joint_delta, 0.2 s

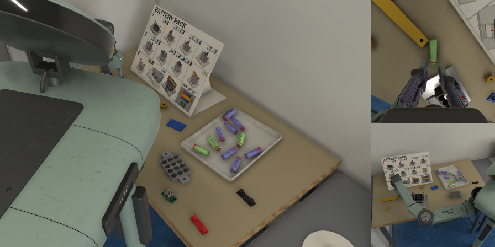R joints -62 89 79 79 89 95 155, 790 213 53, 7 -9 -99, 14 -99 10, 25. Torso joints 618. Base. Camera -310 -371 925, 72 20 -67, 27 -96 0

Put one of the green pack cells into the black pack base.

R500494505503505494498499 B500500500
